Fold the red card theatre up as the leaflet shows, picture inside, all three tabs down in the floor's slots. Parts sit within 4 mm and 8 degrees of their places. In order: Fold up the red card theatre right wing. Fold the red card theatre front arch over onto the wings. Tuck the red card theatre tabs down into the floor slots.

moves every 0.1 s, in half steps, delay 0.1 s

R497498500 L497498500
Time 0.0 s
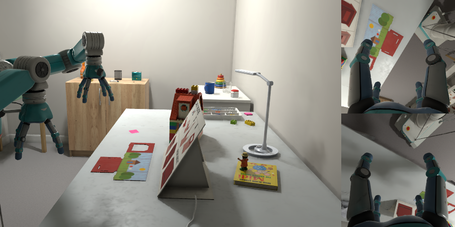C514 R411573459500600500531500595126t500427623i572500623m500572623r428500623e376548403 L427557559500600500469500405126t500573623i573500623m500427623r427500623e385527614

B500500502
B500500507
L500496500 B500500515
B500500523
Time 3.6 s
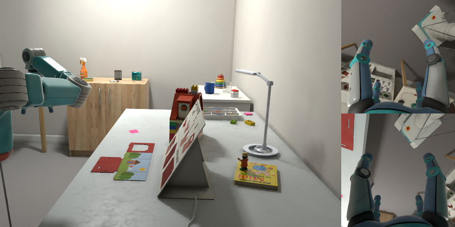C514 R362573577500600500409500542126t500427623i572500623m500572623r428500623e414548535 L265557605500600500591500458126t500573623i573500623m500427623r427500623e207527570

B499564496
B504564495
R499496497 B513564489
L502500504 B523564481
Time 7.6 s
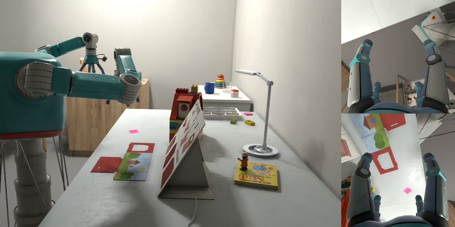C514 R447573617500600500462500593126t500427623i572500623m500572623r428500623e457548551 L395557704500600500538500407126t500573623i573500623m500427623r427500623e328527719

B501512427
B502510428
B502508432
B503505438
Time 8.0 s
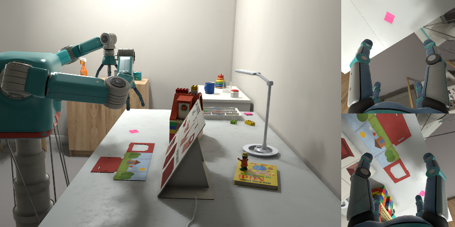C514 R452573598500600500483500598126t500427623i572500623m500572623r428500623e448548532 L420557694500600500518500402126t500573623i573500623m500427623r427500623e358527723

B504503444
B503502449
B503500455
B502498465
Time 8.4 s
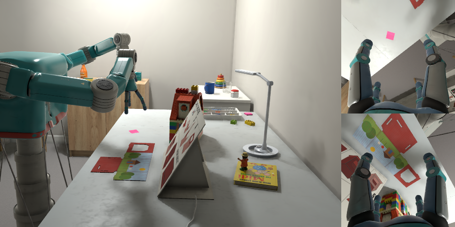C514 R455573585500600500497500600126t500427623i572500623m500572623r428500623e441548520 L437557684500600500503500400126t500573623i573500623m500427623r427500623e380527722

L498498501 B502497474
B502496482
R498496501 L496496501 B501495491
R497496502
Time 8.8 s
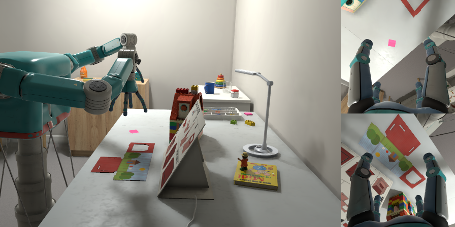C514 R456573580500600500503500600126t500427623i572500623m500572623r428500623e438548516 L444557680499600500497500400126t500573623i573500623m500427623r427500623e388527721

hold
hold
L500498500
hold
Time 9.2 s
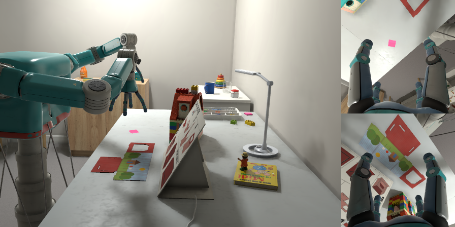C514 R456573580500600500503500600126t500427623i572500623m500572623r428500623e438548516 L444557680500600500497500400126t500573623i573500623m500427623r427500623e388527721

hold
hold
B500500500
E491502
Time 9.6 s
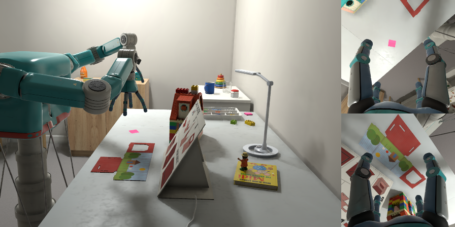C514 R456573580500600500503500600126t500427623i572500623m500572623r428500623e438548516 L443557680500600500497500400126t500573623i573500623m500427623r427500623e388527721

E467509
E434517
E401526
E377531
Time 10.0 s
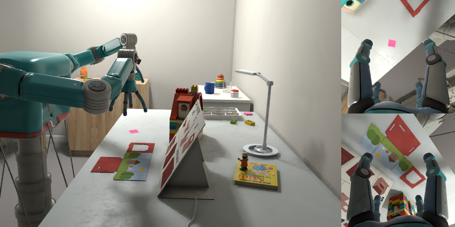C514 R456573580500600500503500600126t500427623i572500623m500572623r428500623e438548516 L443557680500600500497500400126t500573623i573500623m500427623r427500623e388527721

E367534
E373533
E394528
E426519
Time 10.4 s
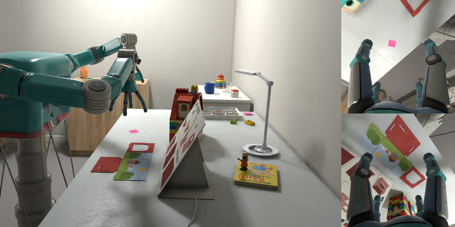C514 R456573580500600500503500600126t500427623i572500623m500572623r428500623e438548516 L443557680500600500497500400126t500573623i573500623m500427623r427500623e388527721

hold
hold
hold
hold
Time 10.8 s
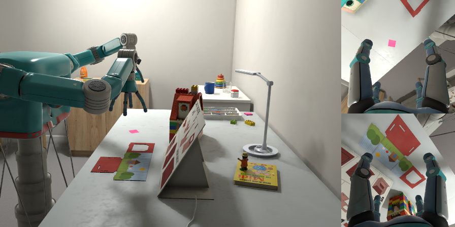C514 R456573580500600500503500600126t500427623i572500623m500572623r428500623e438548516 L443557680500600500497500400126t500573623i573500623m500427623r427500623e388527721

hold
hold
hold
Ri502500499r498500499
